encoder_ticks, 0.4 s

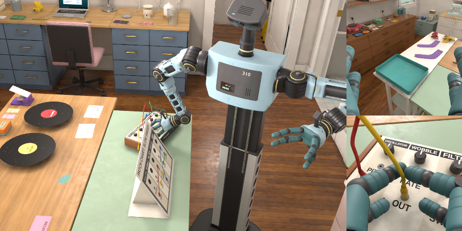R joints -33 56 -70 85 142 91 90, 6 -511 86, 36 -81 -47, -92 -38 -4, 0, tips 19 -5 129, 19 8 118, -19 24 109, -19 -24 109. L joints 74 99 -67 119 -61 15 -113, 543 329 631, 88 -45 -15, -45 -89 0, 112, tips 19 66 131, 19 -66 131, -19 -66 131, -19 66 131. Torso joints 932. Base. Camera 1577 447 1374, -75 -39 -54, -47 88 2
1675,2682,1253,3016,3660,3081,3076,0,19,-5,129,19,8,118,-19,24,109,-19,-24,109,2888,3175,1287,3407,1355,2217,758,112,19,66,131,19,-66,131,-19,-66,131,-19,66,131,932,0,0,2048

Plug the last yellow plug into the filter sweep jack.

1665,2708,1250,3060,3665,3093,3047,0,19,-5,129,19,0,120,-19,24,109,-19,-24,109,2888,3175,1286,3407,1356,2217,757,112,19,66,131,19,-66,131,-19,-66,131,-19,66,131,932,0,0,2048
